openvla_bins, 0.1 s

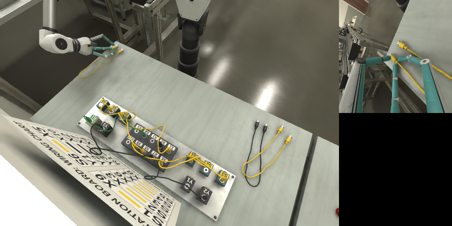R -333 -372 954, 54 -25 81, -39 77 50, 21, tips 0 -22 199, 13 7 199, -14 6 199. Base. Camera 688, -2 -46 -89

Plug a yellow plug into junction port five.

128 128 128 128 128 128 37 128 128 128 128 128 128 128 129 128 128 128 128
